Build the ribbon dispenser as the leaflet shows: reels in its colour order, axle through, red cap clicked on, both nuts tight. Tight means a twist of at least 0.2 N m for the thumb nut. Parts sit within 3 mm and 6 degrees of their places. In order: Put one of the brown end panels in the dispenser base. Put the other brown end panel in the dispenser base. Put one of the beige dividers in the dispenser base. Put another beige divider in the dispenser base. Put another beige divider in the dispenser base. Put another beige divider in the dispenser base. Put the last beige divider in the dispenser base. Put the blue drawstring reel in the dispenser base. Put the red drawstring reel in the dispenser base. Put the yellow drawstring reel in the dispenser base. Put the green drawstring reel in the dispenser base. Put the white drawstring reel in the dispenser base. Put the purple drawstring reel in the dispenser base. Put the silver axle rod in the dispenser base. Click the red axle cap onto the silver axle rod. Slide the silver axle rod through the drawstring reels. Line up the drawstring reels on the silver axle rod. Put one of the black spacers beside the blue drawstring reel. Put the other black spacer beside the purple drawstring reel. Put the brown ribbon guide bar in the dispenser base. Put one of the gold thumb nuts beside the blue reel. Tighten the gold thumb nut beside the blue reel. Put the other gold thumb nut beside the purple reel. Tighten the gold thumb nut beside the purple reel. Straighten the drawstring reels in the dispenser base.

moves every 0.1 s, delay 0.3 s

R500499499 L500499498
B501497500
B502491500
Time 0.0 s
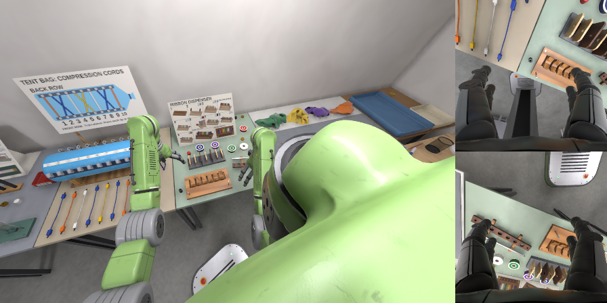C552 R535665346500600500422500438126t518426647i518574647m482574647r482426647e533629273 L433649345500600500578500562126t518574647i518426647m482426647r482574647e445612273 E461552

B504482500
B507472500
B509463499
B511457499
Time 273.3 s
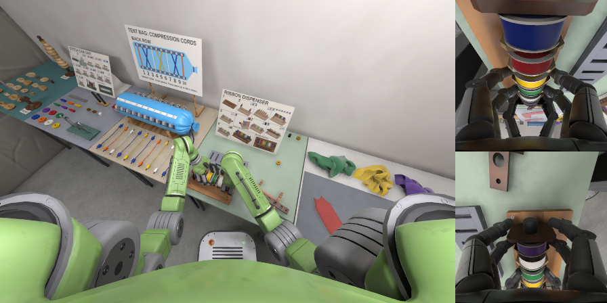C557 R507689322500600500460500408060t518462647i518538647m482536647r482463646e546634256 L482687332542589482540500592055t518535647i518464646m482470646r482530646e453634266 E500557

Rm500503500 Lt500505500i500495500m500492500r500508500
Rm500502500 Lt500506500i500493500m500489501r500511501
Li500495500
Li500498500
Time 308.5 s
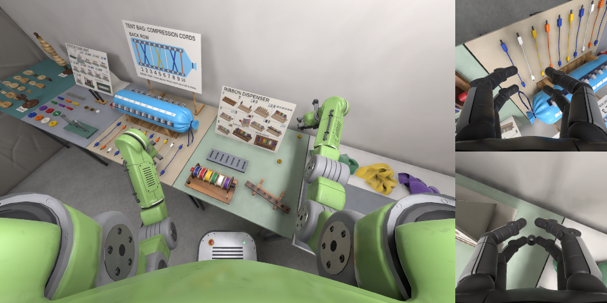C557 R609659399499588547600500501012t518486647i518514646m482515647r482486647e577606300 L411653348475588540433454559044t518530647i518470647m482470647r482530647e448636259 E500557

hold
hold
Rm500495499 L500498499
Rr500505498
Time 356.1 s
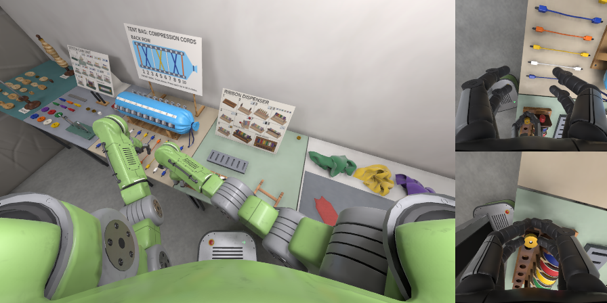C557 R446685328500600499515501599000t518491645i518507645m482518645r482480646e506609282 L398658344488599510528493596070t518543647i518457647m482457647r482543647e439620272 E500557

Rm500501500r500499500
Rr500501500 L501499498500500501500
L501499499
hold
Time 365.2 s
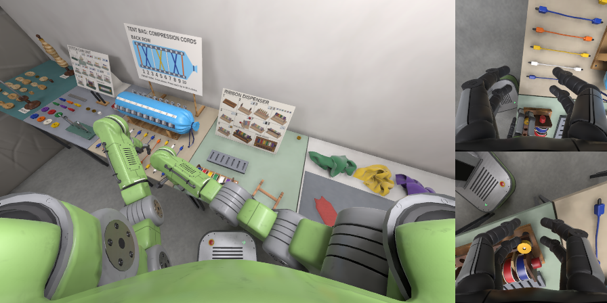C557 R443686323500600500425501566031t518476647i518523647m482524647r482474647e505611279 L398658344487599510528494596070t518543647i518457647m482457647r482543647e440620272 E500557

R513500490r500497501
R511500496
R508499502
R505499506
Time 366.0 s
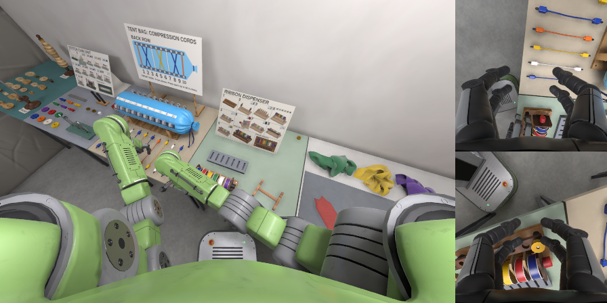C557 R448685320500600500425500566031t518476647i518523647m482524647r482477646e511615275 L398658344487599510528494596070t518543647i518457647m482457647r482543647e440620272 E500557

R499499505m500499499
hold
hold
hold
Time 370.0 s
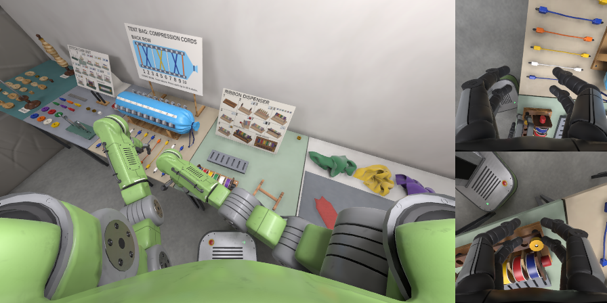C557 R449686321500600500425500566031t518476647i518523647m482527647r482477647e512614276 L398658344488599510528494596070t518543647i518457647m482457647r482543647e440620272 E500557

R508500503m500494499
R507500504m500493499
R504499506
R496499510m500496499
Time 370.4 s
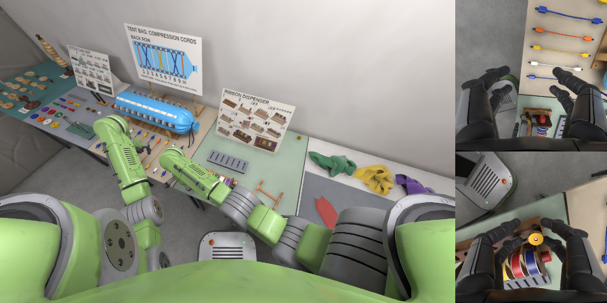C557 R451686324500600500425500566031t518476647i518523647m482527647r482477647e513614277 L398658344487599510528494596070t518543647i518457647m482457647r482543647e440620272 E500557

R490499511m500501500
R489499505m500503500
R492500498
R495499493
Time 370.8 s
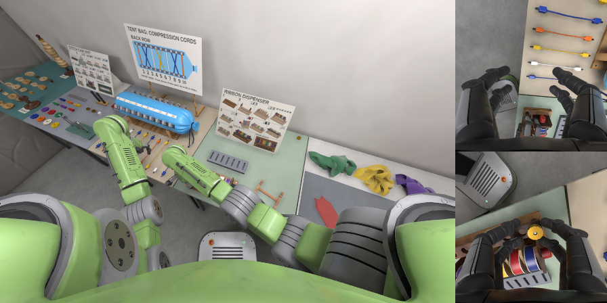C557 R451686328500600499425500566031t518476647i518523647m482521646r482477647e509613280 L398658344487599510528494596070t518543647i518457647m482457647r482543647e439620272 E500557

R498499491
R497499491
R496499492
R494499493
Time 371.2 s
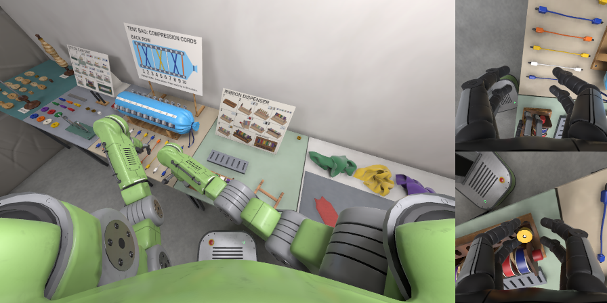C557 R448686327500600500425500566031t518476647i518523647m482524646r482475647e508612279 L398658344487599510528494596070t518543647i518457647m482457647r482543647e440620272 E500557

R492499494r500503499
R492499496
R492498497r500505499
R493498495r500506499
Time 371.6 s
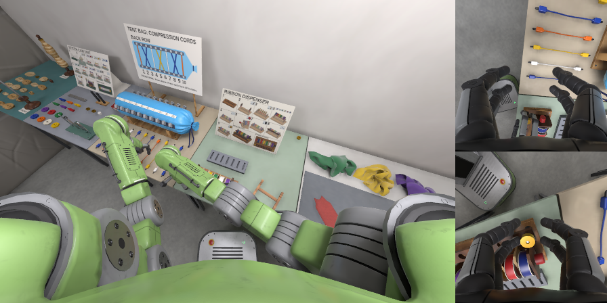C557 R446686325500600500425500566031t518476647i518523647m482524646r482473647e507612279 L398658344487599510528494596070t518543647i518457647m482457647r482543647e439620272 E500557

R495499493r500507499
R502499491r500507498
R510499489r500502500
R514499487r500499500
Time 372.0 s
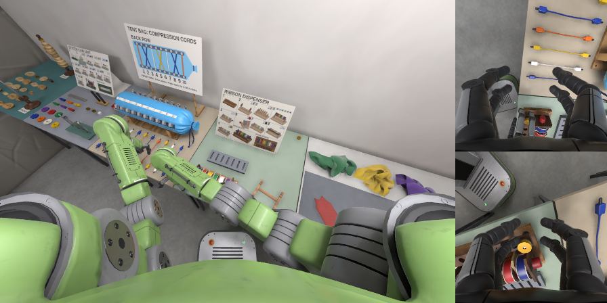C557 R443686323500600500425500566031t518476647i518523647m482524646r482474647e505611279 L398658344487599510528494596070t518543647i518457647m482457647r482543647e440620272 E500557

R513499489r500497501
R511500495
R508500503
R505500507
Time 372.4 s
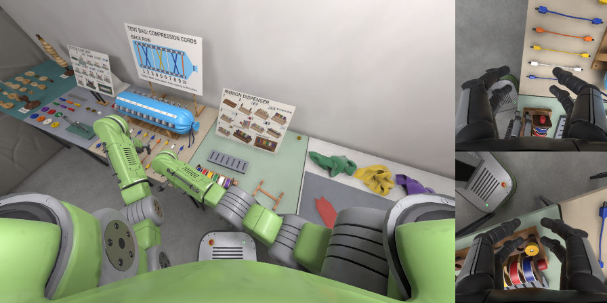C557 R446686318500600500425500566031t518476647i518523647m482524646r482478646e510614274 L398658344488599510528494596070t518543647i518457647m482457647r482543647e440620272 E500557

R504499508
R504500509m500499500
R504500508m500498500
R502500507
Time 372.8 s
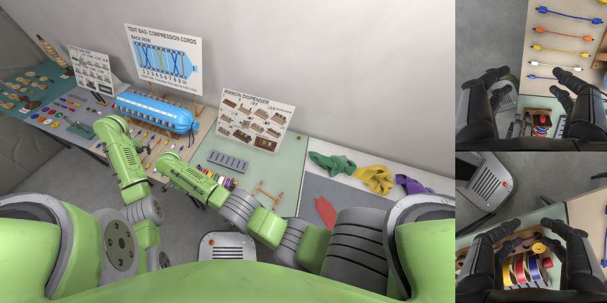C557 R448686319499600500425500566031t518476647i518523647m482525646r482476647e511614275 L398658344487599510528494596070t518543647i518457647m482457647r482543647e440620273 E500557

R499499507m500497500
Rm500497500
Rm500499500
hold
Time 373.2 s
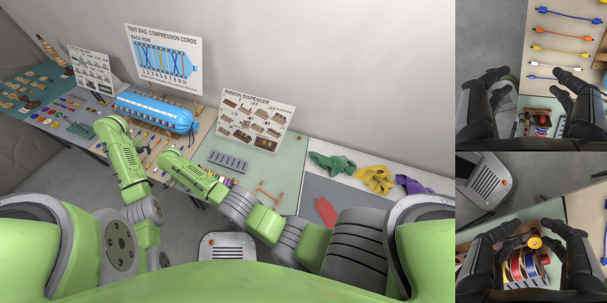C557 R449686323500600500425500566031t518476647i518523647m482525647r482476647e510613277 L398658344487599510528494596070t518543647i518457647m482457647r482543647e440620272 E500557

hold
R504500497m500501500
R508500495
R508499497
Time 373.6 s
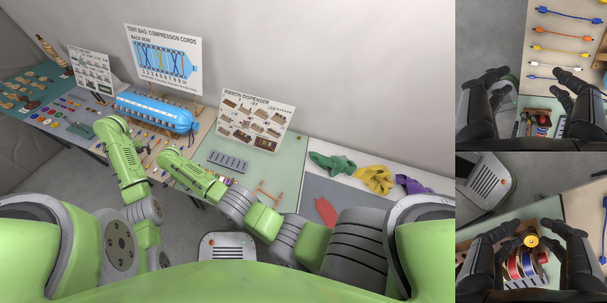C557 R448686324500600500425500566031t518476647i518523647m482523647r482476647e510613278 L398658344487599510528494596070t518543647i518457647m482457647r482543647e440620272 E500557

R507499500
R507499501m500496499
R507500501
R506500504m500495499
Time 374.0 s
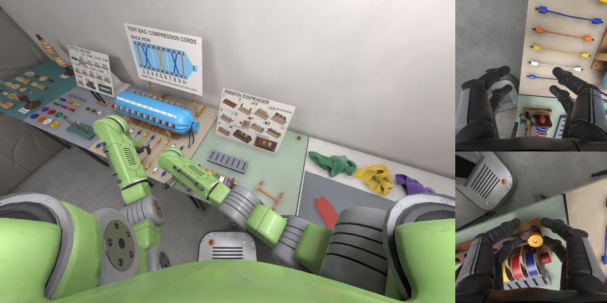C557 R450686323500600500425500566031t518476647i518523647m482527647r482476647e512614276 L398658344487599510528494596070t518543647i518457647m482457647r482543647e440620272 E500557

R504499507m500494499
R497499510m500494499
R490500511m500499500
R488499506m500501500
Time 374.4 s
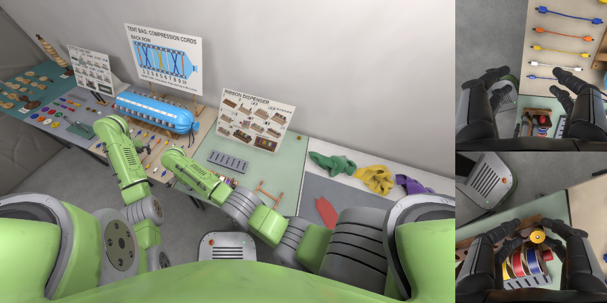C557 R453686325500600500425500566031t518476647i518523647m482525647r482476647e513614277 L398658344487599510528494596070t518543647i518457647m482457647r482543647e440620272 E500557

R490499498
R494499493
R497498491m500501500
R497498491r500503500
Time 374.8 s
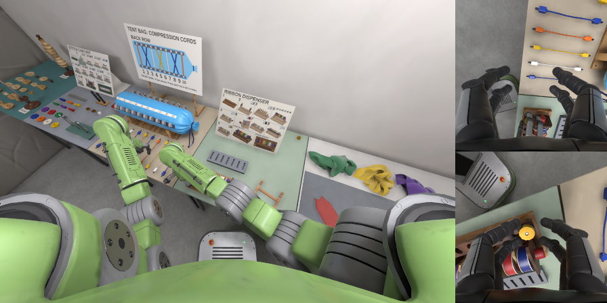C557 R449686329500600499425501566031t518476647i518523647m482522646r482476647e508611281 L398658344487599510528494596070t518543647i518457647m482457647r482543647e440620272 E500557

R495499493r500503499
R494499495r500504499
R493499495r500505499
R492499497r500506499
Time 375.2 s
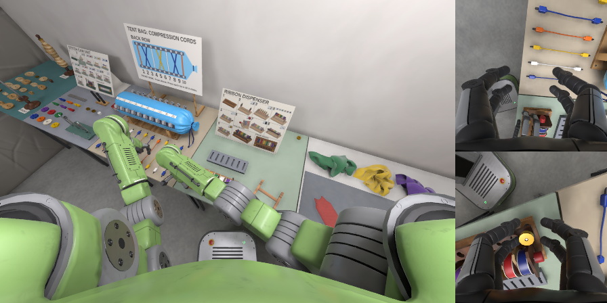C557 R447686326500600500425500566031t518476647i518523647m482524646r482473647e507611279 L398658344487599510528494596070t518543647i518457647m482457647r482543647e439620272 E500557

R491498498r500507498
R492498495r500509498
R495498492r500510498
R503499490r500510498
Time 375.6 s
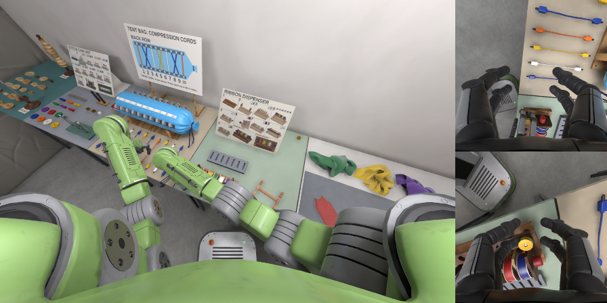C557 R444686324500600500425501566031t518476647i518523647m482524646r482471647e506610279 L398658344487599510528494596070t518543647i518457647m482457647r482543647e440620272 E500557

R511499488r500502500
R516500486r500497501
R515500487
R513500495r500496501
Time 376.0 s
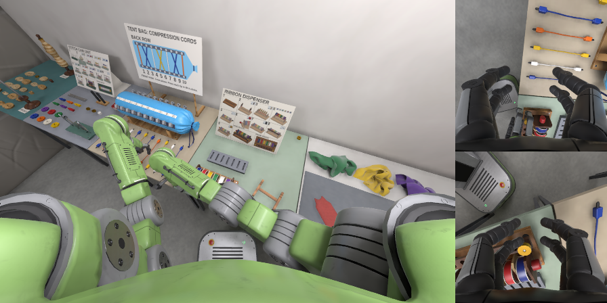C557 R443686321500600500425500566031t518476647i518523647m482524646r482481645e508612277 L398658344488599510528494596070t518543647i518457647m482457647r482543647e440620272 E500557

R509500503
R505500507r500499500
R503500509
R504500510
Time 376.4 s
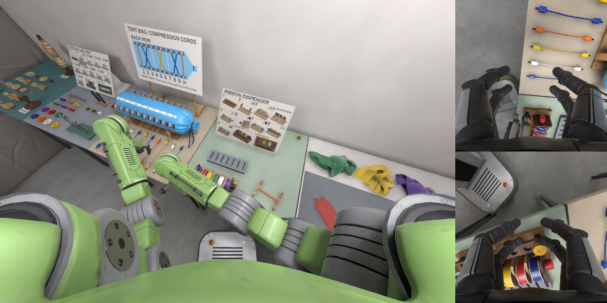C557 R448686318499600500425499566031t518476647i518523647m482525647r482477647e511614274 L398658344487599510529494596070t518543647i518457647m482457647r482543647e439620273 E500557

R505500509m500497500
R506500507
R507500505
R508500503m500495499
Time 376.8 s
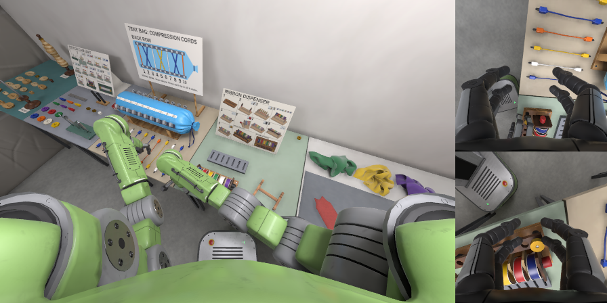C557 R449686321500600500425500566031t518476647i518523647m482526647r482476647e512613276 L398658344488599510528494596070t518543647i518457647m482457647r482543647e440620273 E500557

R509500503
R508500505m500494499
R505500508m500493498
R496499510m500494498
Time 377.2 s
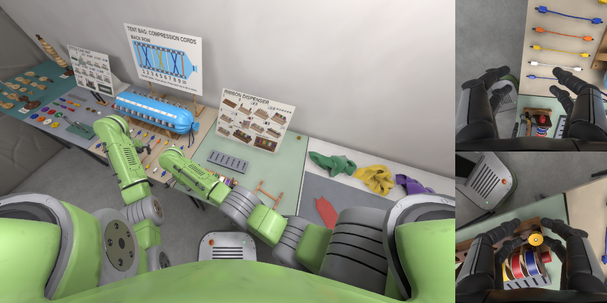C557 R451686323499600500425500566031t518476647i518523647m482527647r482476647e512613276 L398658344487599510528494596070t518543647i518457647m482457647r482543647e440620272 E500557

R489499510m500499500
R488498505m500502501
R491499498m500503501
R495499494
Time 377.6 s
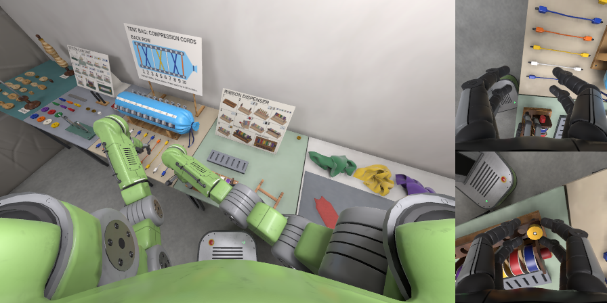C557 R451686327500600500425500566031t518476647i518523647m482521646r482476647e511613279 L398658344487599510528494596070t518543647i518457647m482457647r482543647e440620272 E500557

R497498492
R497498491
R496499492r500504499
R494499494
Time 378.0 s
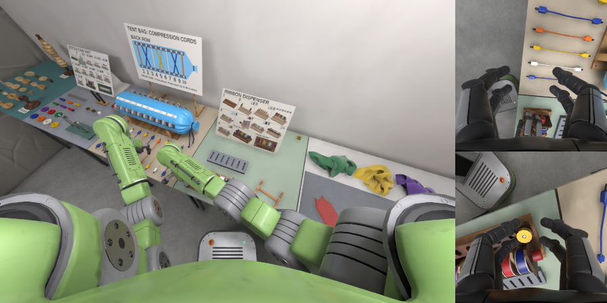C557 R448686327500600500425500566031t518476647i518523647m482523647r482473647e508611280 L398658344487599510528494596070t518543647i518457647m482457647r482543647e440620272 E500557

R493499495r500505499
R492499496r500506499
R492499498r500508499
R492499496r500509498
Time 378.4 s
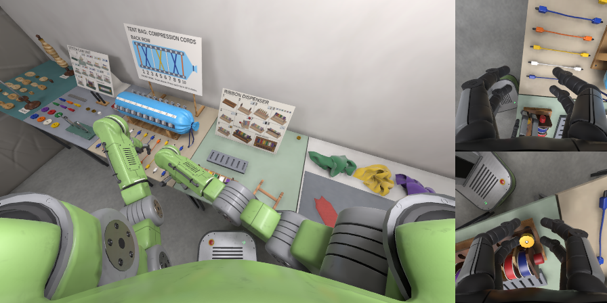C557 R445686325500600500425500566031t518476647i518523647m482524647r482472647e506610279 L398658344487599510528494596070t518543647i518457647m482457647r482543647e439620272 E500557

R495499492r500510498
R502498490r500510498
R510498488r500504499
R515500486r500498501
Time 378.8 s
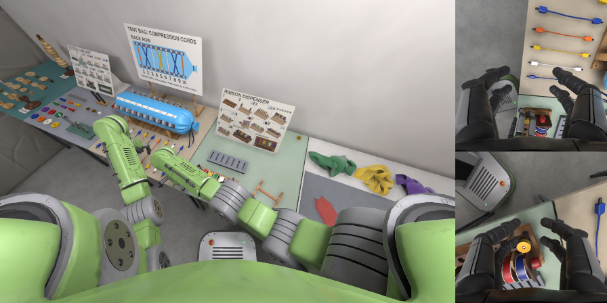C557 R442686323500600500425500566031t518476647i518523647m482524647r482474647e504610279 L398658344487599510528494596070t518543647i518457647m482457647r482543647e440620272 E500557

R516500487r500495501
R513500494
R509500503
R504500507
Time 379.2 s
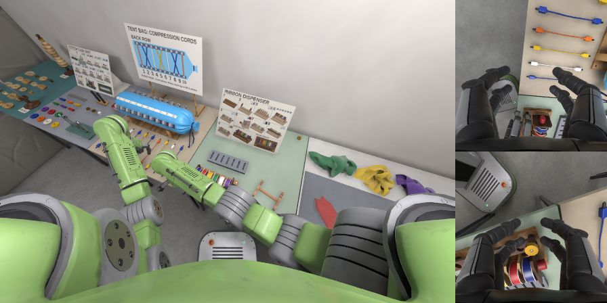C557 R446686318500600500425500566031t518476647i518523647m482524647r482480646e511613274 L398658344488599510528494596070t518543647i518457647m482457647r482543647e440620272 E500557

R503500509
R504500509
R505500508
R506500506m500497499
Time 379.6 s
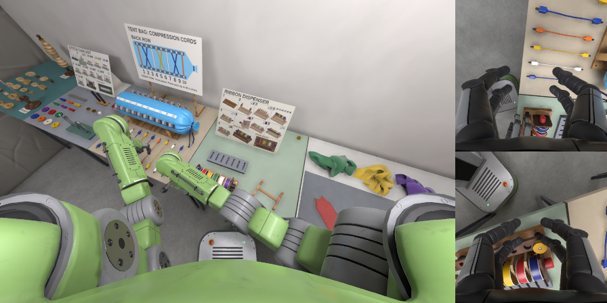C557 R448686319499600500425500566031t518476647i518523647m482525647r482476647e512613275 L398658344488599510528494596070t518543647i518457647m482457647r482543647e440620273 E500557

R508500505m500496499
R509500504
R509500504m500494499
R508500505m500493499
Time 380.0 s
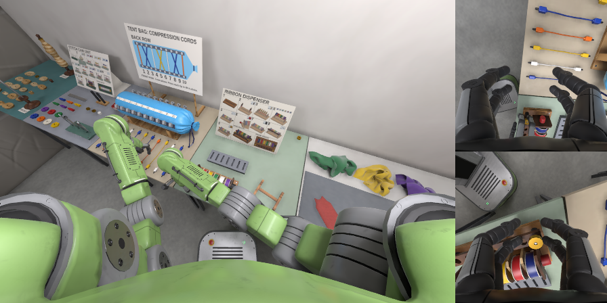C557 R450686322499600500425500566031t518476647i518523647m482527647r482476647e512613276 L398658344487599510528494596070t518543647i518457647m482457647r482543647e440620272 E500557

R506500508
R498499510m500493499
R489499510m500499500
R488499504m500502500
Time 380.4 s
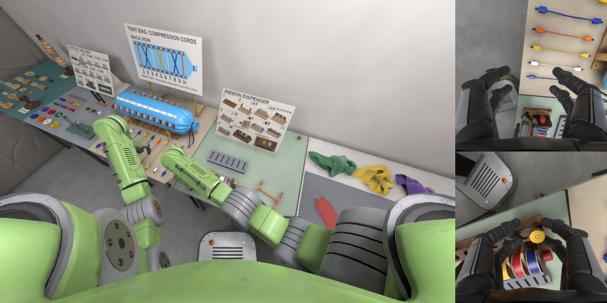C557 R453686325500600500425500566031t518476647i518523647m482524647r482476647e513613277 L398658344487599510528494596070t518543647i518457647m482457647r482543647e440620272 E500557

R491499497
R495499493
R498499492
R498499492m500501500
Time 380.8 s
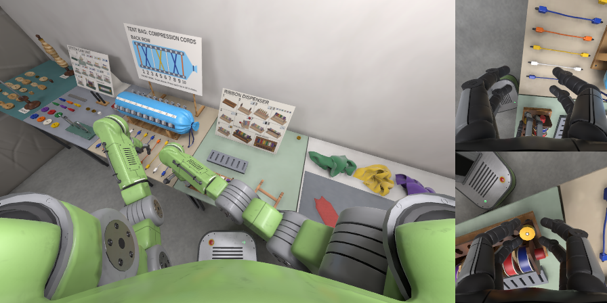C557 R449686328500600499425501566031t518476647i518523647m482522646r482476647e508610280 L398658344487599510528494596070t518543647i518457647m482457647r482543647e440620272 E500557

R496499494r500502500
R494499495r500503500
R493499496r500504499
R492499497r500505499
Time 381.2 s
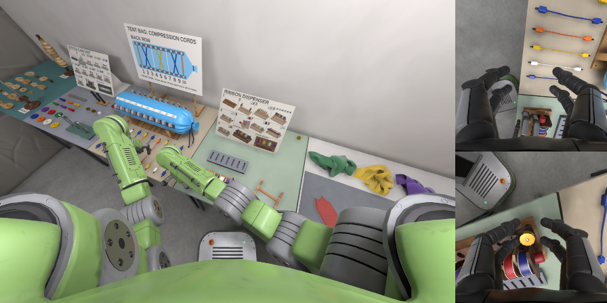C557 R447686325500600500425500566031t518476647i518523647m482524646r482474647e507611279 L398658344487599510528494596070t518543647i518457647m482457647r482543647e439620272 E500557

R492499498r500506499
R495499499r500508498
Rr500509498
Rr500510498
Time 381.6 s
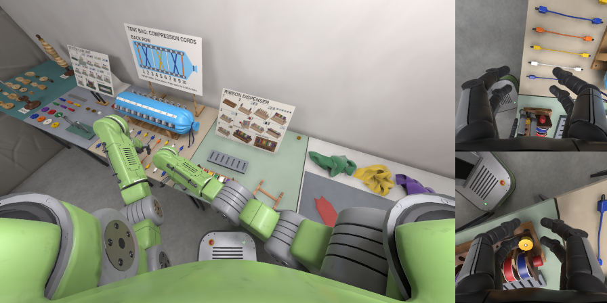C557 R444686324500600500425501566031t518476647i518523647m482524646r482471647e505609280 L398658344487599510528494596070t518543647i518457647m482457647r482543647e440620272 E500557

Rr500511498
R500499500
R497499497r500512497
R496499494
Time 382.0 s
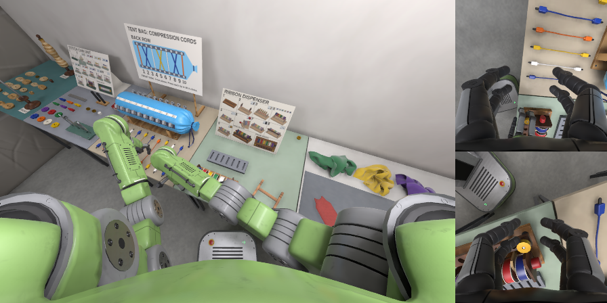C557 R443686324500600500425500566031t518476647i518523647m482524646r482472647e505609280 L398658344487599510528494596070t518543647i518457647m482457647r482543647e440620272 E500557

R503499491r500510497
R511499488e513511490
R515500486r500496501
R515499488r500493502
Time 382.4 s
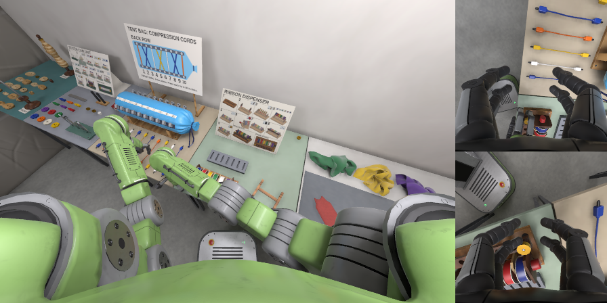C557 R442686322500600500425500566031t518476647i518523647m482524646r482481645e505610278 L398658344487599510528494596070t518543647i518457647m482457647r482543647e440620272 E500557

R512499495r500493502
R509500503
R505500507r500498501
R503501508
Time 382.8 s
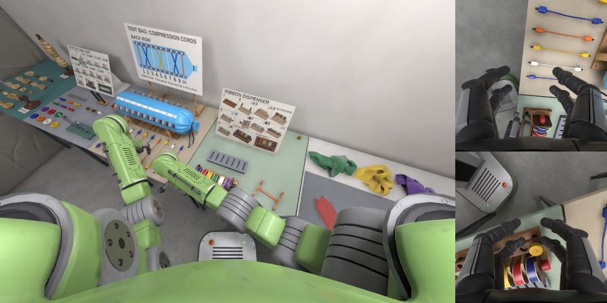C557 R447686318499600500425500566031t518476647i518523647m482524646r482479646e511614274 L398658344487599510528494596070t518543647i518457647m482457647r482543647e440620272 E500557

R504500508
R505499507m500497500
R506499506
R507500505
